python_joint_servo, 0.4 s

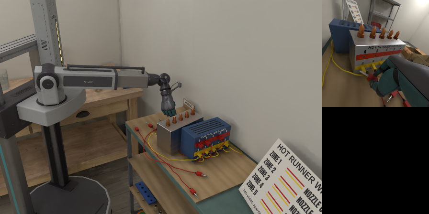R joints -40 82 158 -41 -83 125, 650 324 936, 33 11 -94, 29 -96 -1, 0, tips 16 39 121, 16 63 122, 7 32 70, -8 29 64, -17 31 56. Torso joints 704. Base. Camera 1206 -1182 1884, -35 80 -48, 92 40 1
arm.servo_j([-0.690, 1.438, 0.158, -0.724, -1.441, 2.189])
arm.gripper.move(0.000)
arm.move_thumb(0.016, 0.039, 0.121)
arm.move_index(0.016, 0.063, 0.122)
arm.move_middle(0.007, 0.032, 0.070)
arm.move_ring(-0.008, 0.029, 0.064)
arm.move_little(-0.017, 0.031, 0.056)
torso.move(0.704)
base.move(0.000, 0.000, 0.000)

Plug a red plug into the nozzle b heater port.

arm.servo_j([-0.693, 1.443, 0.186, -0.725, -1.599, 2.429])
arm.move_thumb(0.022, 0.073, 0.100)
arm.move_index(0.025, 0.021, 0.100)
arm.move_ring(-0.008, 0.029, 0.063)
arm.move_little(-0.016, 0.031, 0.057)
